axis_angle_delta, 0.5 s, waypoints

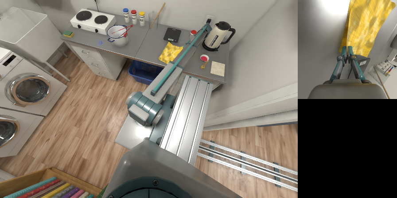R -12 -850 44, 52 25 -82, 74 36 58, 2. Base. Camera -23 119 825, 15 -33 -93, -92 -40 0

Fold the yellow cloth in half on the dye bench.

position: 1.1 0.1 -0.6; rotation: 0.06 0.28 0.96 0.1; gripper: 0.0
base: 0.0 0.0 0.0
